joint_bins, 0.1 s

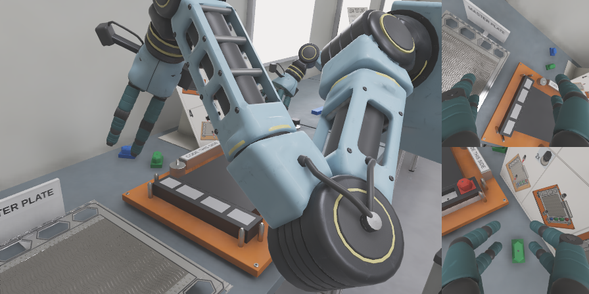R joints 46 31 -42 83 78 -74 44, 564 -87 105, 15 63 -76, 97 -24 0, 41, tips 19 -29 131, 19 29 131, -19 29 131, -19 -29 131. L joints -45 44 84 140 -97 98 -41, 300 469 267, 55 6 -83, 62 -69 36, 112, tips 19 66 131, 19 -66 131, -19 -66 131, -19 66 131. Torso joints 740. Base. Camera -183 688 449, 71 -57 -41, -61 -79 4

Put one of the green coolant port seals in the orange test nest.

126 127 128 125 127 131 124 95 128 128 128 128 128 128 128 128 128 128 128 128 128 128 128 128 128 128 128 255 128 128 128 128 128 128 128 128 128 128 128 128 128 128 128 128
